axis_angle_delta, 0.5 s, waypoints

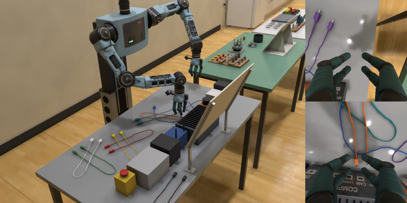R 437 -6 72, 0 0 -100, -19 98 0, 23, tips 19 -20 131, 19 19 131, -19 19 131, -19 -20 131. L 298 419 121, 0 0 -100, 0 100 0, 24, tips 19 20 131, 19 -20 131, -19 -21 131, -19 21 131. Base. Camera 1320 -1342 1051, -55 67 -49, 79 61 -6

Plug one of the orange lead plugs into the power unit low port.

right position: 0.2 -0.1 -5.1; rotation: -0.16 0.95 0.25 3.9; gripper: 2.2; index: 0.0 0.0 0.0; middle: 0.0 0.0 0.0; ring: 0.0 0.0 0.0
left position: 0.0 0.0 0.0; gripper: 2.4; thumb: 0.0 0.1 0.0; index: 0.0 0.0 0.0; middle: 0.0 -0.1 0.0; ring: 0.0 0.0 0.0
base: 0.0 0.0 0.0
